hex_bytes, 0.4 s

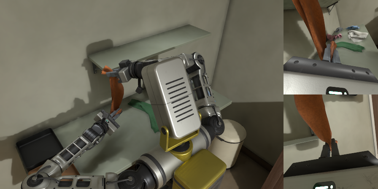R -136 526 849, -82 38 42, -46 0 -89, 6. L -113 749 852, 50 8 86, 71 54 -46, 4. Base. Camera 917, 0 60 80, 100 0 0

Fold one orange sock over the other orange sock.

800800800800800800F568097ED82082581D775FFF800800800
